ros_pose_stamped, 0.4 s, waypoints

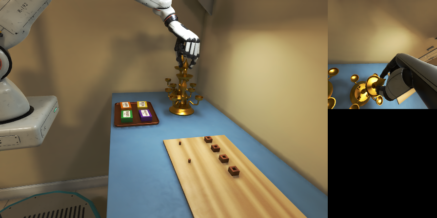R 771 155 247, 0 -1 -100, 71 -71 1, 15, tips 21 41 176, 22 91 178, 9 63 98, -14 59 88, -31 58 80. Base. Camera 393 -678 392, 29 87 -39, 95 -30 5
pose: {position: {x: 0.7711, y: 0.1549, z: 0.2474}, orientation: {x: 0.924, y: 0.383, z: -0.002, w: 0.007}}
gripper: {position: 0.0149}
thumb: {thumb_x: 0.0212, thumb_y: 0.0408, thumb_z: 0.1765}
index: {index_x: 0.0220, index_y: 0.0906, index_z: 0.1780}
middle: {middle_x: 0.0091, middle_y: 0.0635, middle_z: 0.0983}
ring: {ring_x: -0.0142, ring_y: 0.0588, ring_z: 0.0880}
little: {little_x: -0.0306, little_y: 0.0575, little_z: 0.0798}
base: {forward: 0.0000, left: 0.0000, turn_left: 0.000}

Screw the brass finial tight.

pose: {position: {x: 0.7711, y: 0.1548, z: 0.2474}, orientation: {x: 0.924, y: 0.383, z: -0.002, w: 0.006}}
gripper: {position: 0.0043}
thumb: {thumb_x: 0.0019, thumb_y: 0.0487, thumb_z: 0.1765}
index: {index_x: 0.0410, index_y: 0.0828, index_z: 0.1782}
middle: {middle_x: 0.0090, middle_y: 0.0633, middle_z: 0.0975}
ring: {ring_x: -0.0143, ring_y: 0.0592, ring_z: 0.0875}
little: {little_x: -0.0303, little_y: 0.0570, little_z: 0.0795}
base: {forward: 0.0000, left: 0.0001, turn_left: 0.000}
